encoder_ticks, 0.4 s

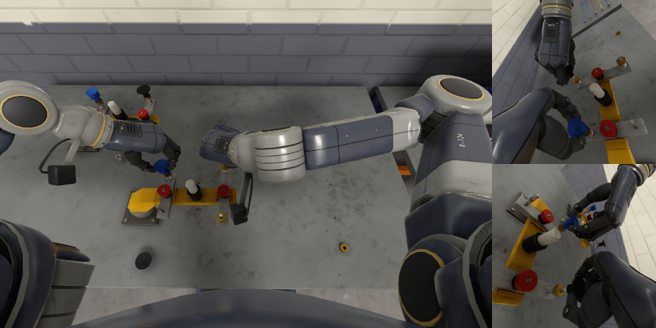R joints 20 82 -91 125 41 -73 33, 363 51 161, 39 -8 -92, 34 94 7, 5, tips 18 32 106, 19 59 108, 6 45 63, -10 42 56, -22 42 51. L joints 84 90 -87 124 113 -61 -36, 336 193 173, 0 -1 -100, -34 94 -1, 23, tips 15 -26 124, 23 -64 125, 7 -64 125, -10 -43 56, -22 -42 50. Torso joints 609. Base. Head 0 60. Camera 100 1 593, 50 0 -87, 0 -100 0
2270,2980,1010,3474,2513,1223,2429,5,18,32,106,19,59,108,6,45,63,-10,42,56,-22,42,51,3008,3073,1056,3454,3331,1356,1638,23,15,-26,124,23,-64,125,7,-64,125,-10,-43,56,-22,-42,50,609,0,0,2048,2048,2731

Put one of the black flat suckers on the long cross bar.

2277,2968,992,3478,2483,1235,2429,0,18,35,105,20,53,105,6,45,63,-10,42,56,-21,41,51,3009,3073,1057,3454,3331,1356,1638,8,17,-43,120,21,-53,122,6,-57,122,-10,-43,55,-22,-42,50,609,0,0,2048,2048,2731
